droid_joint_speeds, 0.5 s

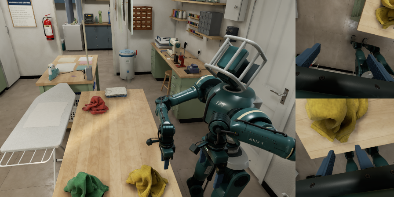R joints 75 -5 -83 81 74 -96 83, 399 111 1014, 0 0 -100, 1 -100 0, 48. L joints 9 109 12 120 117 -98 33, 312 376 1221, 0 0 -100, 0 -100 0, 110. Torso joints 497. Base. Camera 636 864 1790, -16 -88 -46, -99 17 2

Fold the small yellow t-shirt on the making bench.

[-0.18, -0.05, -0.18, -0.20, -0.15, 0.24, -0.09, 0.64, 0.00, 0.00, 0.00, 0.00, 0.00, 0.00, 0.00, 0.00, 0.000, 0.000, 0.000, 0.000]
